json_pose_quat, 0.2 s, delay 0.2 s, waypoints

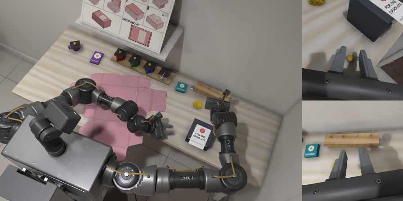R 636 -484 917, 76 10 -64, 13 -99 0, 24. L 431 -321 819, 42 -70 -57, -86 -52 0, 27. Camera -146 -412 2138, 46 16 -87, 38 -93 3
{"right": {"position": [0.636, -0.484, 0.917], "rotation": [0.029, -0.905, -0.061, -0.421], "gripper": 0.024}, "left": {"position": [0.431, -0.321, 0.819], "rotation": [0.227, 0.773, -0.435, 0.401], "gripper": 0.027}}

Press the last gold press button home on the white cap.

{"right": {"position": [0.636, -0.483, 0.916]}, "left": {"position": [0.433, -0.320, 0.815], "rotation": [0.224, 0.776, -0.431, 0.402]}}
